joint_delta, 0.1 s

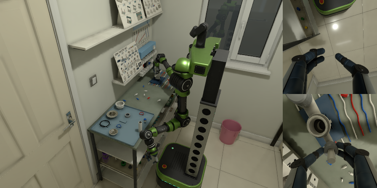R joints 38 32 82 10 -75 166, 589 -591 928, 0 0 -100, -92 40 0, 29, tips 0 -22 145, 12 24 147, -12 24 146. L joints 58 -17 114 -40 -103 -86, 160 477 765, 0 0 -100, -94 35 0, 26, tips 0 22 146, 12 -21 146, -12 -21 146. Torso joints 607. Base. Camera -169 1314 1980, 37 -74 -56, -89 -45 0

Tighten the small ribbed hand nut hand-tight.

R516509484593471360504t500499500i500503500m500503500 L500500500500500500499i500500500m500500500 B500500500
